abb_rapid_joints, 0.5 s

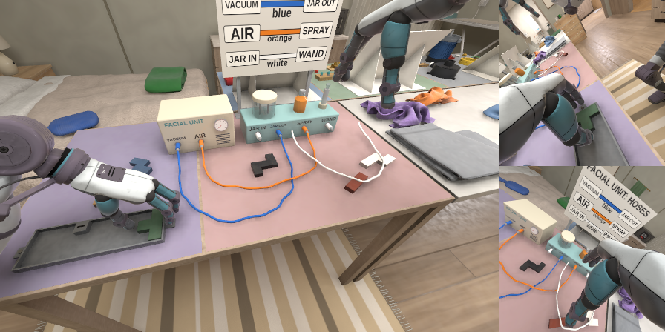R joints 92 71 -18 129 -103 103 -137, 588 -368 1075, 0 0 -100, 100 0 0, 119, tips 21 -13 152, 30 130 154, 6 130 155. L joints 76 46 -31 125 93 -89 -32, 557 126 837, 0 -3 -100, 7 100 -3, 66, tips 21 -15 153, 30 -101 155, 5 -101 155. Torso joints 281. Camera 257 -24 1235, 70 -21 -69, -29 -96 0
T_ROB_R: MoveAbsJ [91.8,71.0,-17.7,128.8,-103.0,102.7,-136.7], vmax, fine, tool0;
T_ROB_R: g_MoveTo 119.0;
T_ROB_R: Set_thumb [21.3,-13.5,151.9];
T_ROB_R: Set_index [30.0,129.5,153.6];
T_ROB_R: Set_middle [5.7,130.2,154.5];
T_ROB_L: MoveAbsJ [75.5,46.5,-31.5,124.9,92.7,-88.7,-32.3], vmax, fine, tool0;
T_ROB_L: g_MoveTo 66.3;
T_ROB_L: Set_thumb [21.4,-14.5,153.4];
T_ROB_L: Set_index [29.8,-100.9,154.8];
T_ROB_L: Set_middle [5.4,-101.5,154.5];
Set_torso [280.7];

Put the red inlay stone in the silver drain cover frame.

T_ROB_L: MoveAbsJ [78.3,46.3,-30.7,125.0,94.9,-90.5,-30.4], vmax, fine, tool0;
T_ROB_L: g_MoveTo 66.1;
T_ROB_L: Set_thumb [21.2,-15.0,153.4];
T_ROB_L: Set_index [29.8,-100.6,154.8];
T_ROB_L: Set_middle [5.5,-101.7,154.5];
